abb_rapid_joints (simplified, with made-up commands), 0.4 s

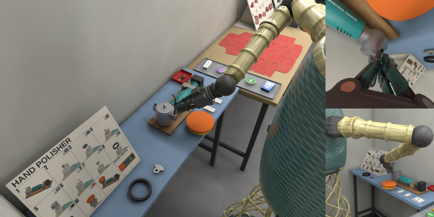R joints 84 61 58 136 -4 45 -92, 595 -137 144, 69 44 -58, -53 85 0, 4. Torso joints 806. Base. Camera 162 527 929, 44 -55 -71, -80 -59 -4
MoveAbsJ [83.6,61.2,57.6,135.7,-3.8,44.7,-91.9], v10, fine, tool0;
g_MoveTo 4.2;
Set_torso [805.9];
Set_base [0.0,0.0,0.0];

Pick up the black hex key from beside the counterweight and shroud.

MoveAbsJ [83.4,61.1,57.5,135.5,-4.2,44.6,-91.6], v10, fine, tool0;
g_MoveTo 0.0;
